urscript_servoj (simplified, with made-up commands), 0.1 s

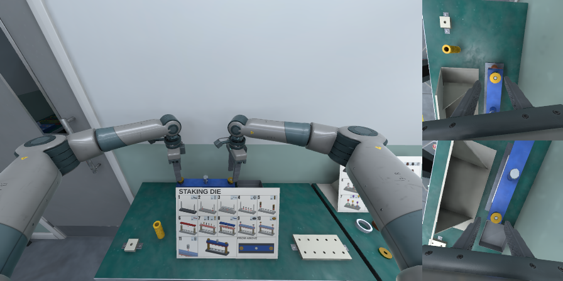R joints 90 27 -93 92 -91 86 -35, 644 -110 1030, 0 0 -100, 98 18 0, 59. L joints 86 31 -89 92 87 -89 -18, 650 152 1030, 0 -1 -100, 98 18 0, 59. Torso joints 804. Base. Camera 147 0 1549, 84 -1 -55, -1 -100 0
right: servoj([1.5625, 0.4643, -1.6319, 1.6019, -1.5809, 1.5023, -0.6140])
right: rq_move(137)
left: servoj([1.5095, 0.5407, -1.5468, 1.6101, 1.5171, -1.5592, -0.3195])
left: rq_move(137)
set_torso([0.804])
set_base([0.000, 0.000, 0.0000])

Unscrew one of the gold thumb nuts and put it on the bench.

right: servoj([1.5490, 0.4647, -1.6362, 1.5994, -1.5926, 1.4924, -0.4765])
right: rq_move(143)
left: servoj([1.4976, 0.5413, -1.5508, 1.6102, 1.5079, -1.5502, -0.4592])
left: rq_move(143)
